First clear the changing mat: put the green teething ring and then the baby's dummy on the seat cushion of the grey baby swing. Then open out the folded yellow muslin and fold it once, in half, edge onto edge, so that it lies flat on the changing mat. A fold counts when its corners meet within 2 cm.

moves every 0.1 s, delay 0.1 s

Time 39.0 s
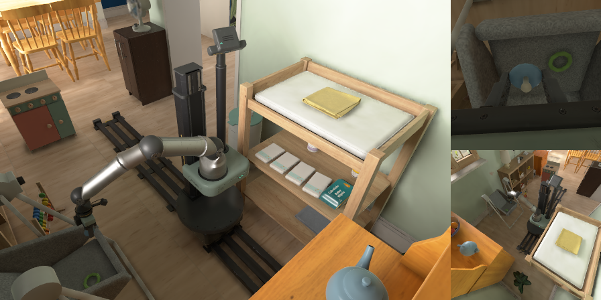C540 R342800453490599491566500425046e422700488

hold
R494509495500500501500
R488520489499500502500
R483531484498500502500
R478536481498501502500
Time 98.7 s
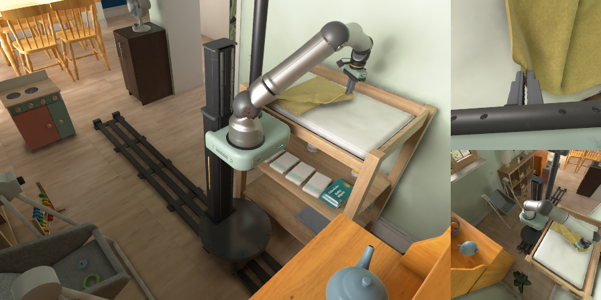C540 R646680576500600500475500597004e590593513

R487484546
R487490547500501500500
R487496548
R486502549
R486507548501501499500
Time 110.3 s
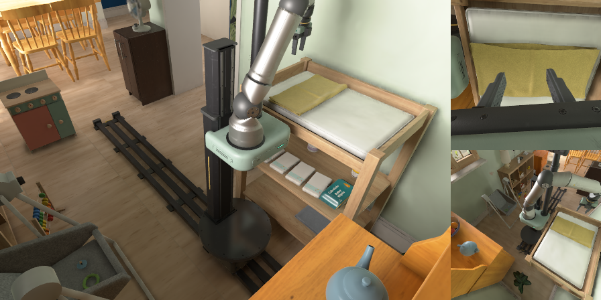C540 R585647604500600500566500575060e555571521

hold
hold
hold
hold
hold
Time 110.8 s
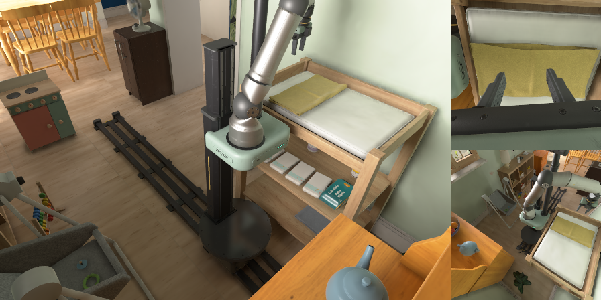C540 R585647604500600500566500575060e555571521

done
